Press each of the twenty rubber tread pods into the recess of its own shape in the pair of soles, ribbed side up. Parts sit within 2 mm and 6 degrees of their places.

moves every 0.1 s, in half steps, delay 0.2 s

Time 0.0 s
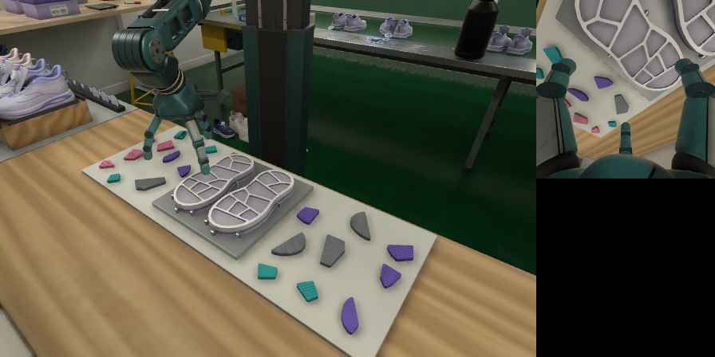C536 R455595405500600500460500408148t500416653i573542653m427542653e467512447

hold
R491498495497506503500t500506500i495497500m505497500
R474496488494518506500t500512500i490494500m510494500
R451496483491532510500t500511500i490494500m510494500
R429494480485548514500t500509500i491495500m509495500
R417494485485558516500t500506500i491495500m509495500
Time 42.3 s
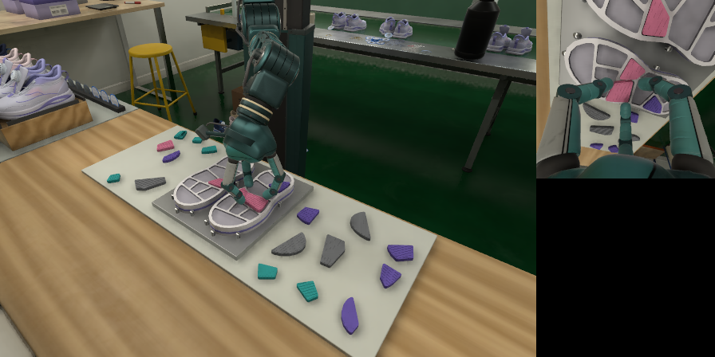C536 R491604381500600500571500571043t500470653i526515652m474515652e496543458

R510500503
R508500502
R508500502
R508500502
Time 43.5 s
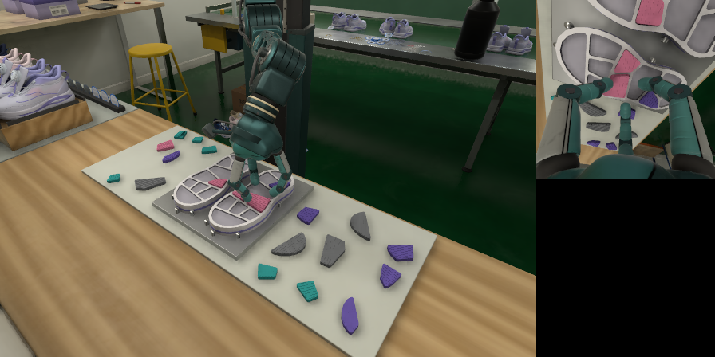C536 R495603382503600502571496571043t500470653i526515652m474515652e497543459

R502514501
hold
hold
R500492500t500498501
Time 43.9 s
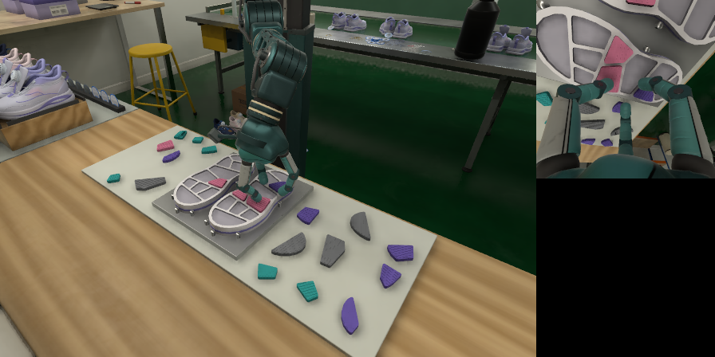C536 R499604383508599507570489570043t500471652i526515652m474515652e497541456

R495482503502502501500t500501501i498499500m502499500
R475482507499510504500t500505500i496498500m504498500
R449492518498518506500t500504499i496498499m504498499
R417498527496530507500t500512495i485492494m515492494
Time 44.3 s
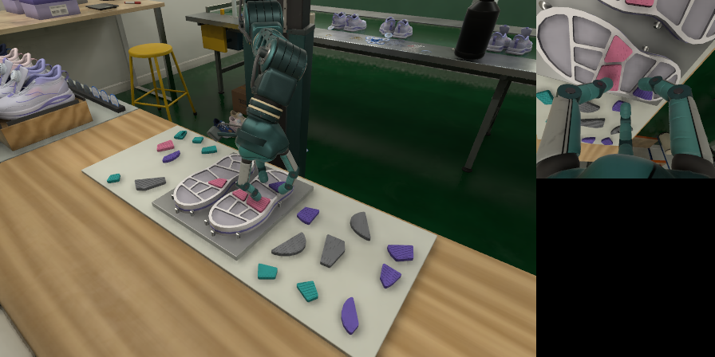C536 R499603383508599508571489570043t500470653i526515652m474515652e497541457

R394500532495538509500t500502500i498499500m502499500
R383498535495544509500t500507498i492495497m508495497
R381496535496546507500t500495502i506503503m494503503
R378494536496548505500
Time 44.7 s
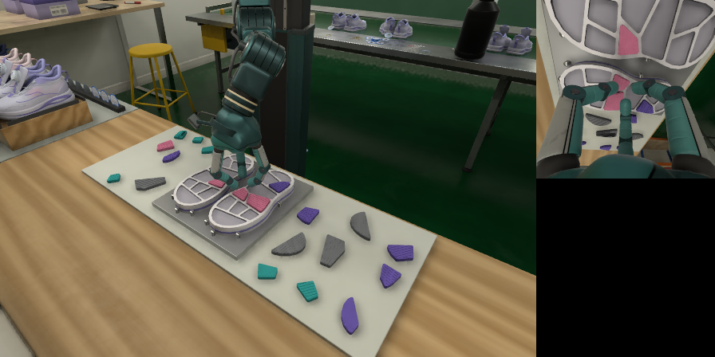C536 R483602388504600504583494555021t500480650i516509649m484509649e492546462

R378492538498548506500t500495502
R378488536499546504500
R381484535499546502500
R378480536502546501500
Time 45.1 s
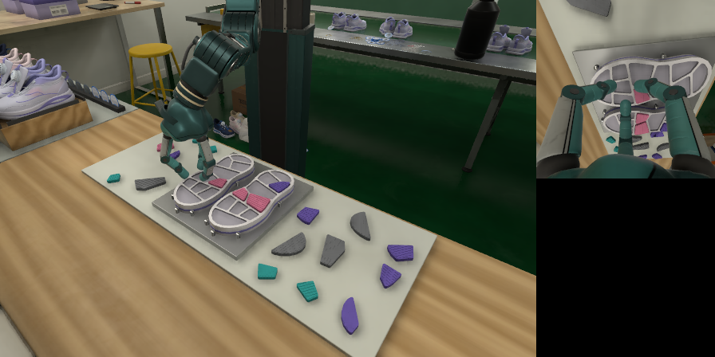C536 R458601396501600500597499524032t500475652i521512652m479512652e482548465

R378476536502546501500
R381470535500546500500
R384464536499544502500
R394454532501540502500
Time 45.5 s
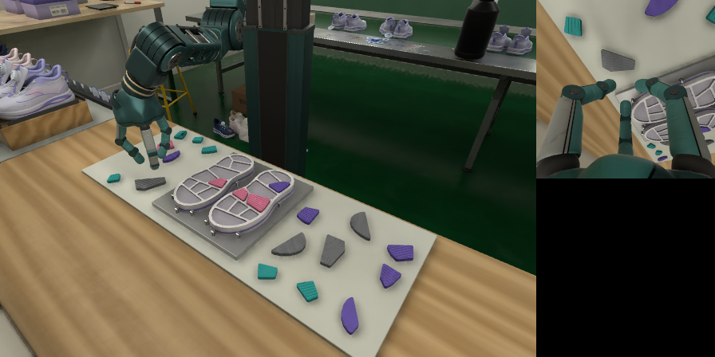C536 R432597403501600500600499491033t500475652i521512652m479512652e471545464

R410446529502534501500
R438444519502522501500
R465450512500512500500
R486468504
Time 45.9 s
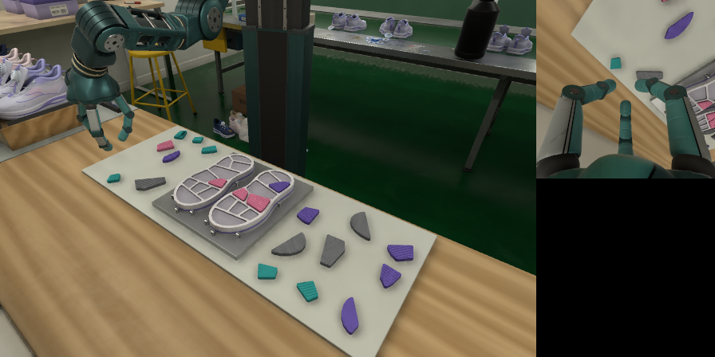C536 R410587410500600500593499462033t500475652i521512652m479512652e459538461

R498488501
R502500501502500501500
hold
hold
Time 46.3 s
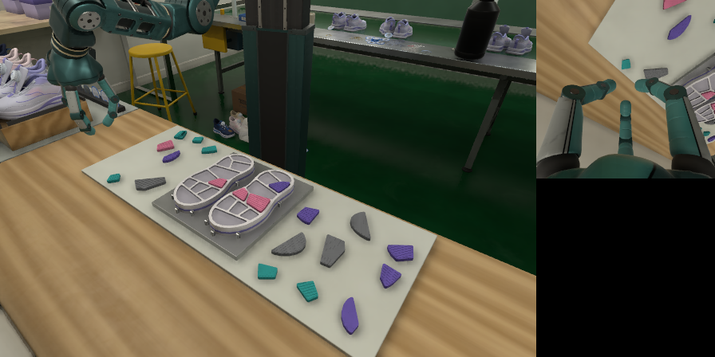C536 R405580411500600499591499457033t500475652i522512652m479512652e455535460

hold
R500506500e500510500
R500520500e500522500
R500536500e500536500
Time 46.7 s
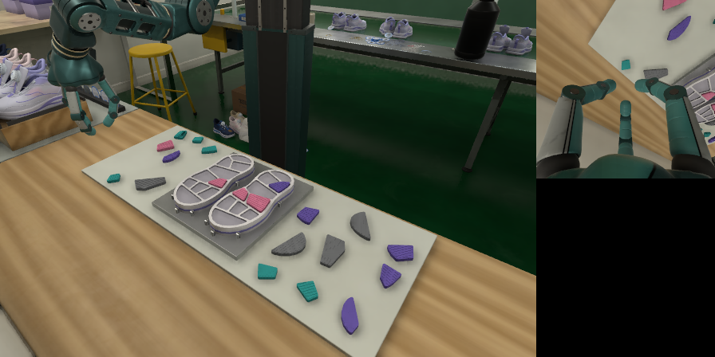C536 R406581411500600500590500457033t500475652i522512652m479512652e455535459

R500548500e502544501
R500556500e501548502
R500552500e501546502
R500546500e500544500
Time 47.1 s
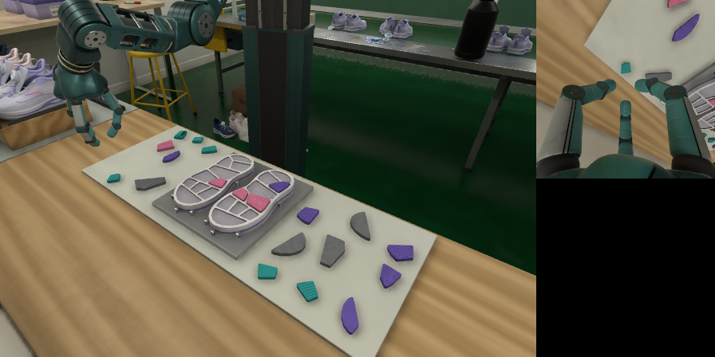C536 R406589412500600500590500457033t500475652i522512652m479512652e455541459

R500544500e500544500
R500542500e500544500
R500542500e500544500
R500542500e500544500
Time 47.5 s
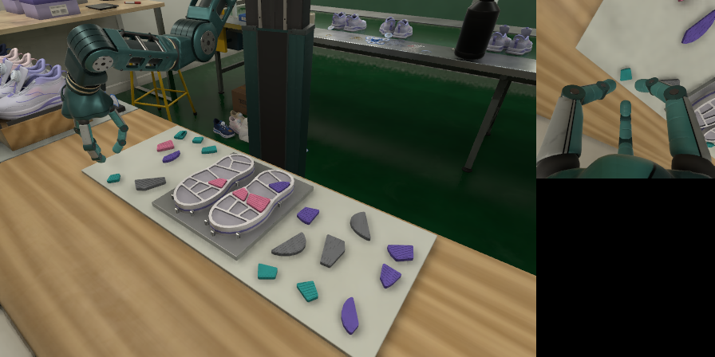C536 R406599412500600500590500457033t500475652i522512652m479512652e455551460

R500542500e500544500
R500538500e500544500
R500528500e501540498
R500514500
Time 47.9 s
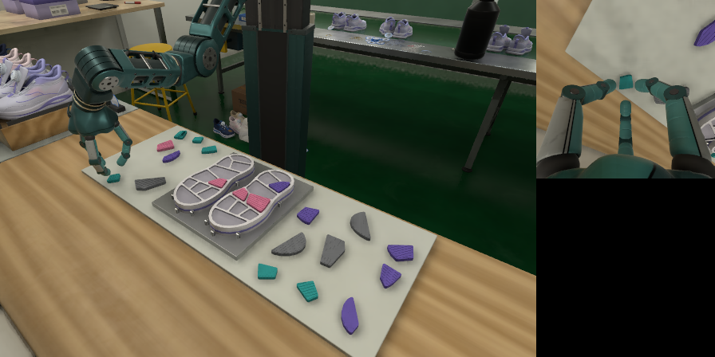C536 R406608412500600500590500457033t500475652i522512652m479512652e455560460

hold
hold
hold
hold
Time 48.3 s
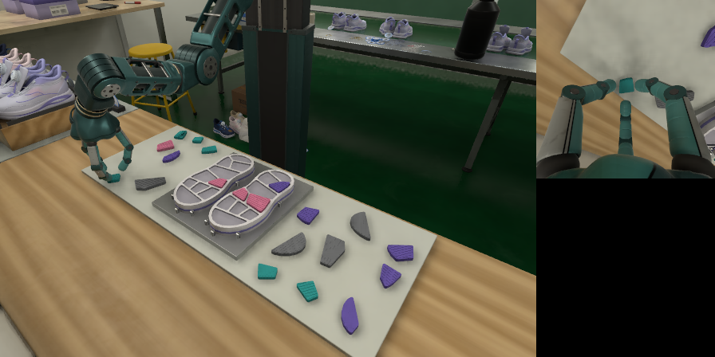C536 R406610411500600500590500457033t500475652i522512652m479512652e455565459

R502512501
R504524501
R503524503
R500518500
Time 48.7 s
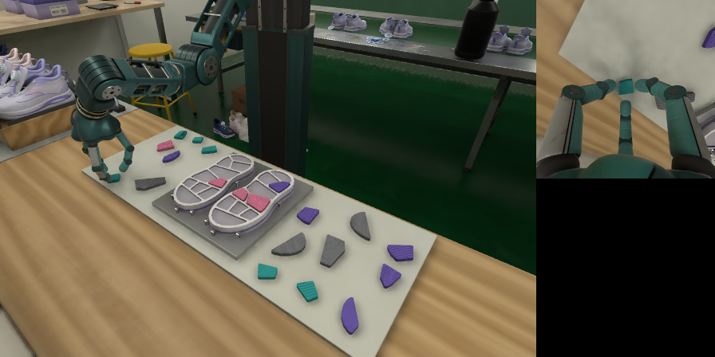C536 R406612412500600500590500457033t500475652i522512652m479512652e455565460

hold
R500504500
hold
Rt500505500i496498500m504498500
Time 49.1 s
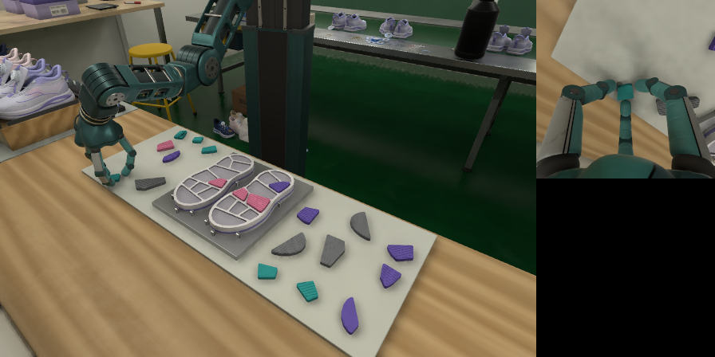C536 R406615412500600500590500457033t500475652i522512652m479512652e456566460

hold
Rt500505500i496498500m504498500
Rt500505500i496498500m504498500
Rt500502499i498499499m502499499
R500504500500500500500t500504498i494496497m506497497
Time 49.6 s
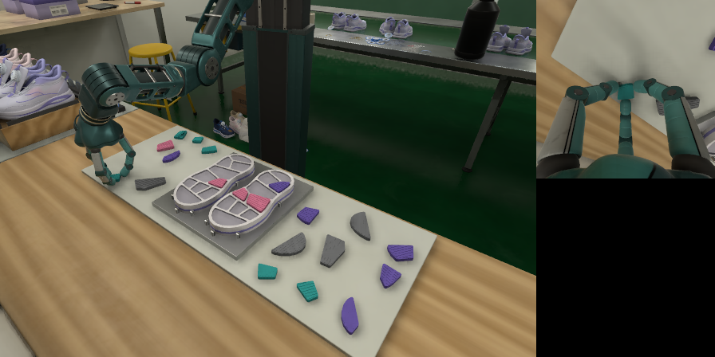C536 R406615412500600500590500457025t500480653i519511653m482511653e456566460

Rt500505497i493496496m507496496
R502488501
R502460501
R521440494500490500500t500504498i495497498m504498498
R556440482500474500500t500503499i496498499m503498499
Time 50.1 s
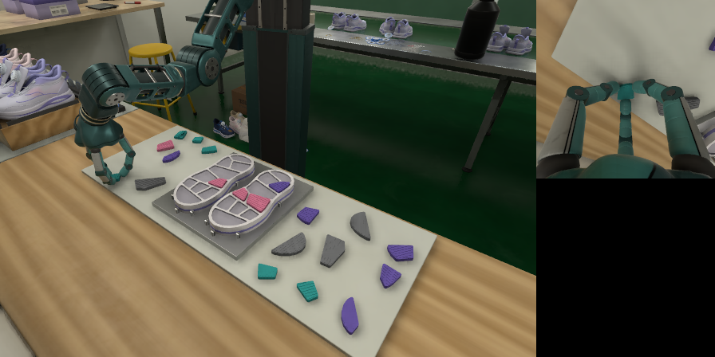C536 R406614412500600500590500457023t500480652i518510652m483510652e456566460

R590458471500460500500
R610480463500452500500t500504499i495497498m504497498
R617496460500448500500t500505498i494496497m505497498
R619500461500446500500t500504498i495497497
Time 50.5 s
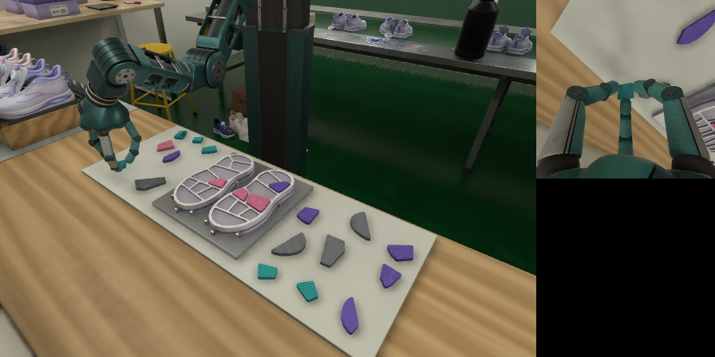C536 R416603409500600499596500472024t500480652i518510652m482510652e461568459

R616500462501446498500t500503499i496498499m503498499
R609502464501448498500i496498499
R590504471501456498500
R567508479500468500500
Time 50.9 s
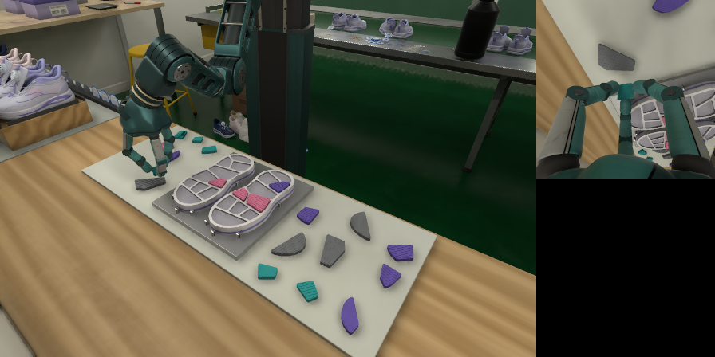C536 R441602400499600500599501511024t500480652i518510652m483510652e474573460

R540510487500482500500
R518506495501492498500
hold
R498500499498500499500
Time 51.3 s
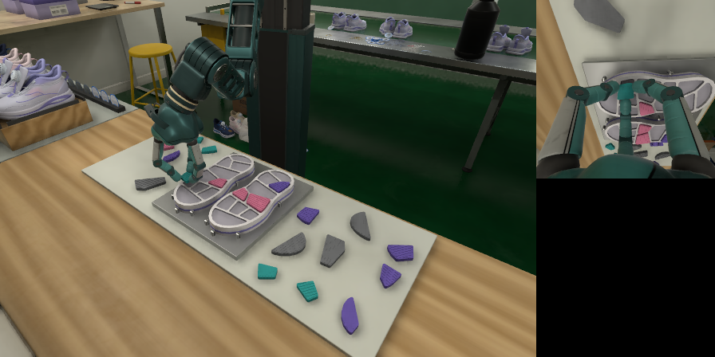C536 R456604396499600500594501534024t500480652i518510652m482510652e481575461

R498500499
hold
R499500504t500503499i497498498m503498499
R496504507i497498498
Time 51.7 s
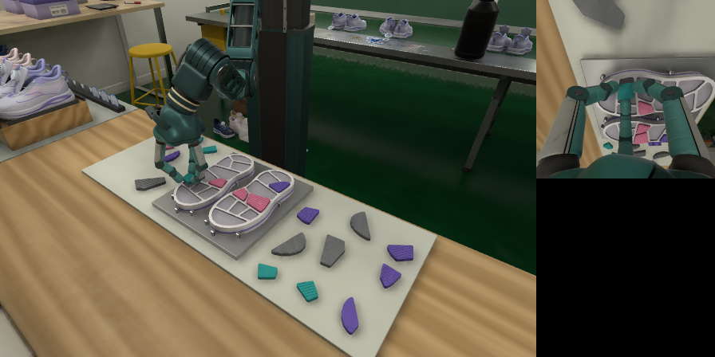C536 R456604395500600500594500535024t500480652i518510652m482510652e481575461

R493508508i497498498
R496510505m502498499
R499510502t500502499i497498499
Ri498498499
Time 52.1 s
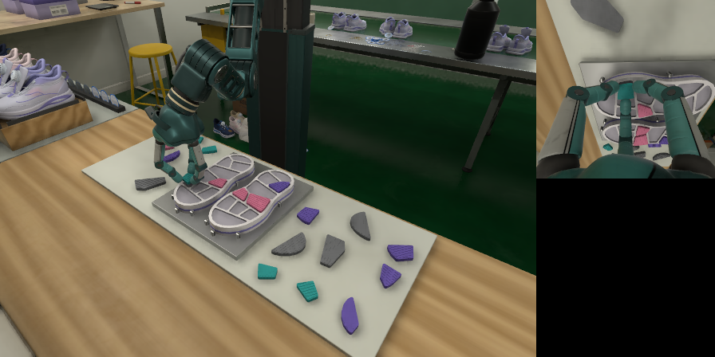C536 R455605397500600500594500535024t500480652i518510652m482510652e481575462

R500502500i498498499m502499499
Ri498498499
Ri498498499
hold
R500502500i498498499m501499499
Rt500501500i499499500m501499500
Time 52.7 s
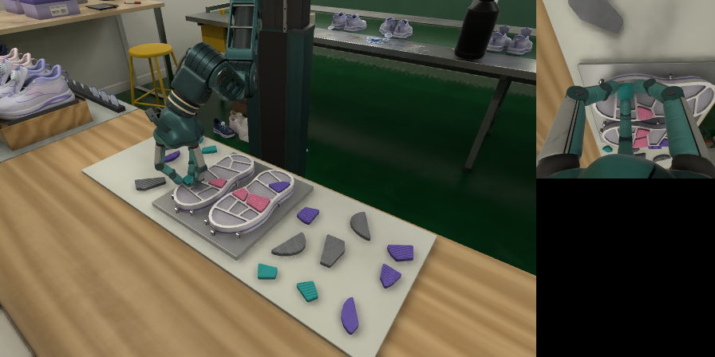C536 R455606397500600500594500535025t500480652i518511652m482510652e481576462

R502502501t500499500i499500500m501500500
Ri501500500m499500500
Rt500498500i502501500m498501500
Rt500498500m498501500
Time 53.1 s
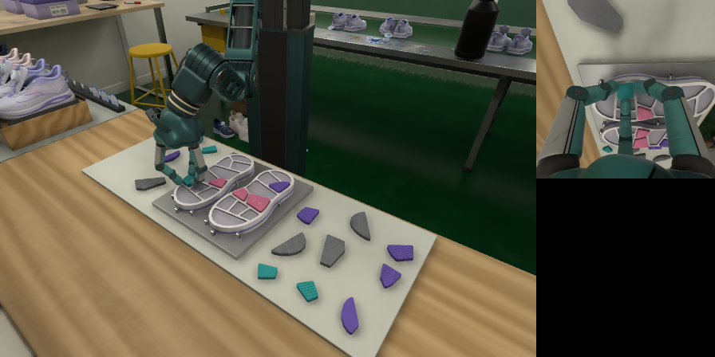C536 R455606397500600500594500535026t500479652i519511652m482510652e481576463

Rt500497500i503502500m497502500
Rt500496500i504502500
hold
Rt500497500
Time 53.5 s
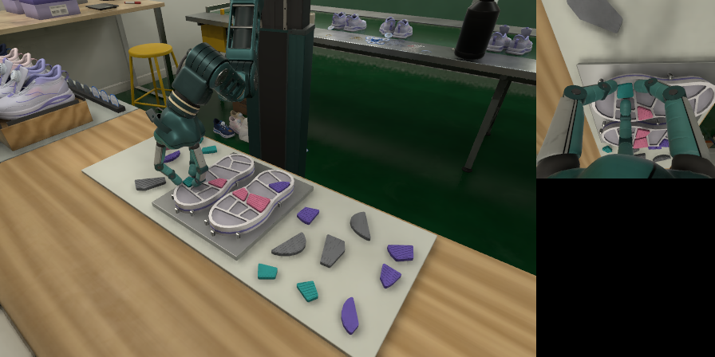C536 R455606397500600500594500535031t500476652i521512652m479512652e481576463

Rt500499500
R500494500t500501500
R500482500i499500500
R489478507505500506500t500501500
R475484521512500514500t500499500m499500500
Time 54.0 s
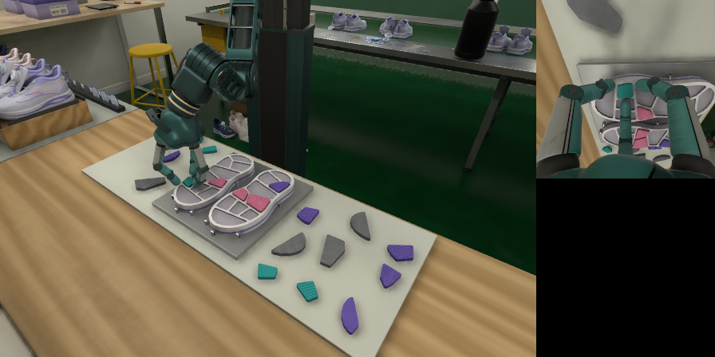C536 R455606397500600500594500535035t500474652i523513652m478513652e481576462

R472498523514500517500
R483514514
R494518505
R500510500
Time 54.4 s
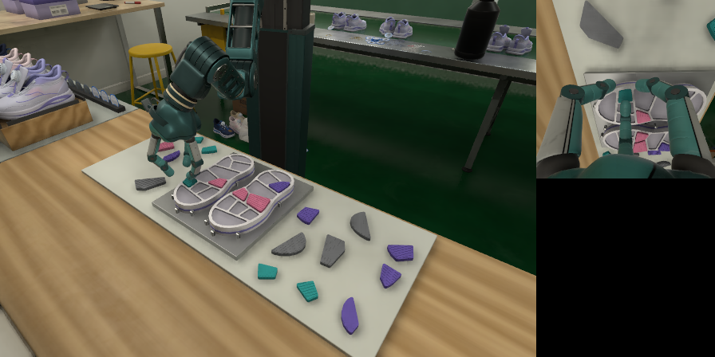C536 R451603400492600506593505535035t500474652i522513652m478513652e481575462

Ri501500501
Rm498501501
hold
R499498502
R499488502m497502502
R500476500
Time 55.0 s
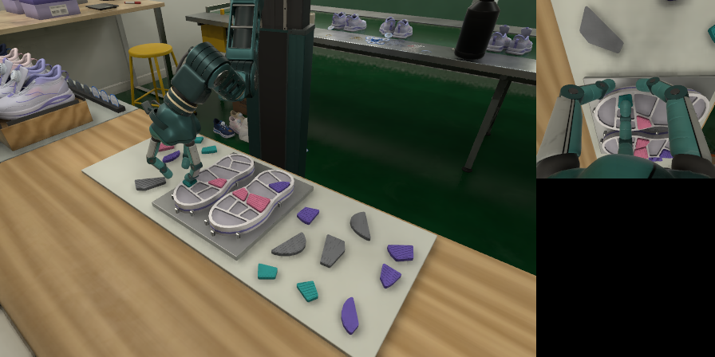C536 R451605400491599506593506535035t500474652i523513653m479512651e481576462

R501466498m499500500
R500470500m501500499
hold
R500496500
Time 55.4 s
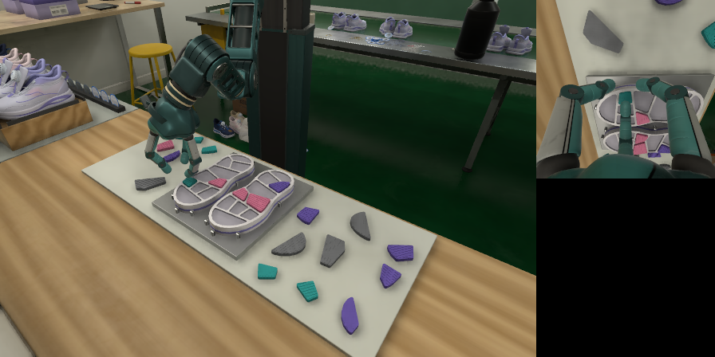C536 R451601401491599507593506535037t500474652i523513653m476514653e481575461

R500500500
hold
B500500502
B498500506
B497500514
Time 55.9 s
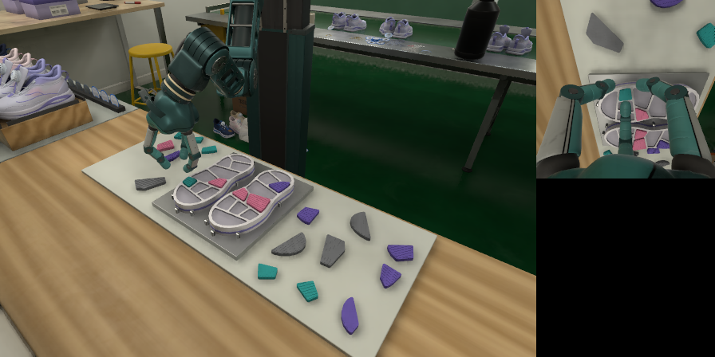C536 R451598401491599507593506535036t500474652i523513653m477513652e481574460

B495500522
B493500530
R502500501 B491500537
B490500544
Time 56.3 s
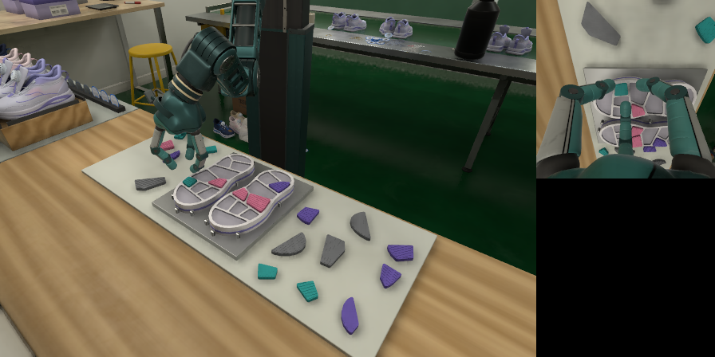C536 R456599400491599506592506539036t500474652i523513653m477513652e484574461

R502500501 B488499550
B486499556
R502498501 B485499561
R502498501 B484499566
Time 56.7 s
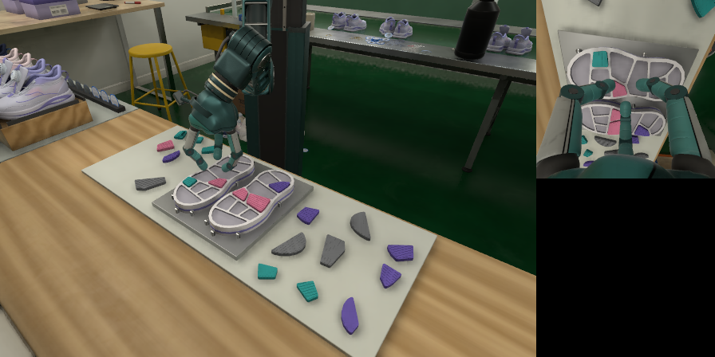C536 R474599400490599505587506549036t500474652i523513653m477513652e494574464

R502500501500498500500 B483499571
B482499575
B481499579
B480498583
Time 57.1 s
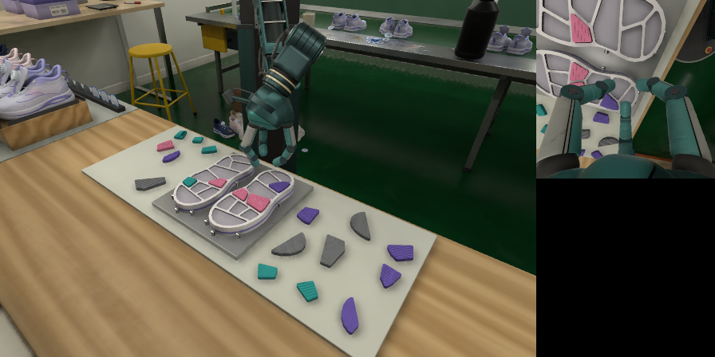C536 R502599404490599503576506565036t500474652i523513653m477513652e509574471

B480498586
B480498586
B479498586
B479498587
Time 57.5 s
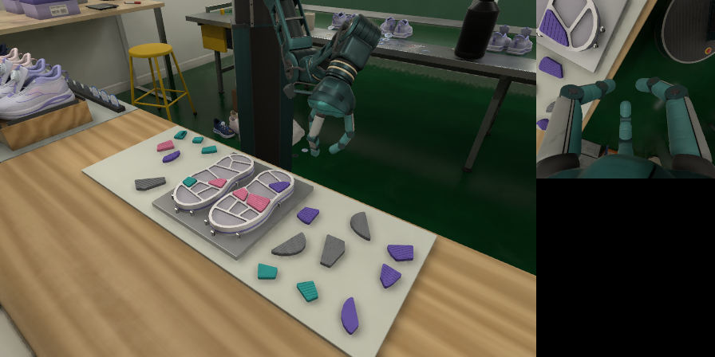C536 R534599417489599501558506582036t500474652i523513653m477513652e526574483

B479498588
B479498587
B479498585
R500498500 B480498582
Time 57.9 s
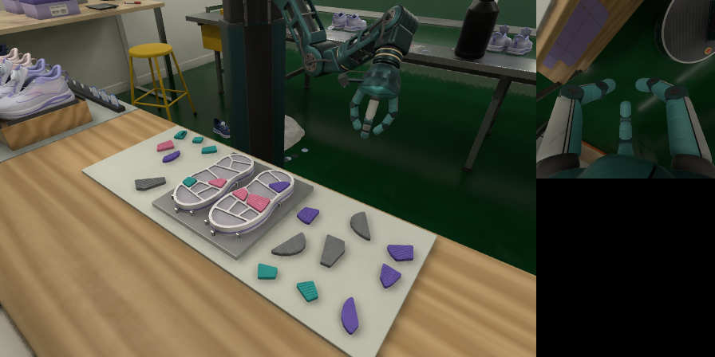C536 R565599439489599498535506593036t500474652i523513653m477513652e540574501

B481498580
B482498576
B483498572
B484498568
